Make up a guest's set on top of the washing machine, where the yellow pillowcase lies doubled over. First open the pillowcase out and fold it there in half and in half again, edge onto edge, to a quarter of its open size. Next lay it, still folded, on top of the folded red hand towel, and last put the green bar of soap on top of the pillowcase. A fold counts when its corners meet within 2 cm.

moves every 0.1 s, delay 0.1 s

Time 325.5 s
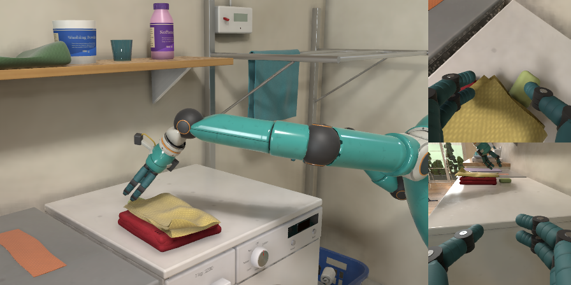C513 R574597620418518446444492583039t500472645i512528646m488528647e677637658 L453591532439574528523482596060t500539646i512463647m488461647e560555494

L504509510
L502509505
L501508502
L500506500
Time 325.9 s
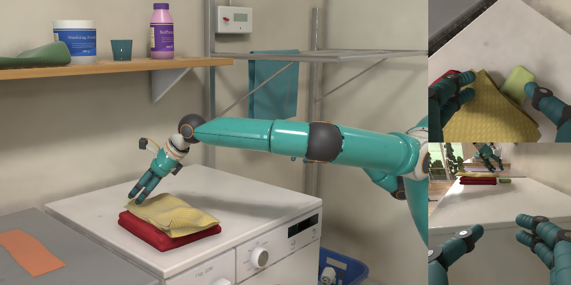C513 R574597620418518446444492583039t500472645i512528646m488528647e677637658 L454595535439574529523482596060t500539646i512463647m488461647e560554493

L499504499
hold
L498502498
L497502498
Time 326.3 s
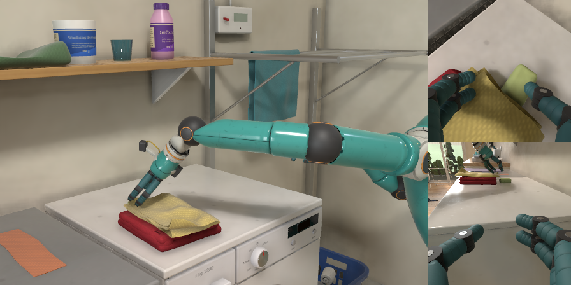C513 R574597620418518446444492583039t500472645i512528646m488528647e677637658 L454596535439574529523482596059t500539646i512463647m488463646e560555493

L497502498
L497501497
Lm500497501
hold
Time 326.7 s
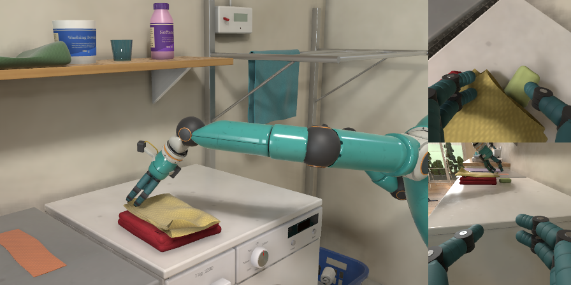C513 R574597620418518446444492583039t500472645i512528646m488528647e677637658 L453596534439574529523482596059t500539646i512463647m488464646e559557494

Lm500496501
Lm500495501
hold
L498501499
L498501497m500495500
L498498498m500495500
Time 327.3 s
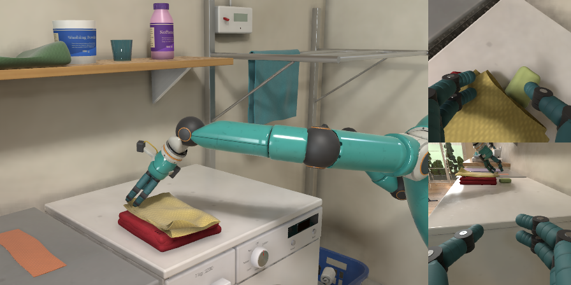C513 R574597620418518446444492583039t500472645i512528646m488528647e677637658 L453596533439574529523482596059t500539646i512463647m488464647e559558494

L498494498m500494500
L498491495
L498488491m500501500
L497486486m500503500
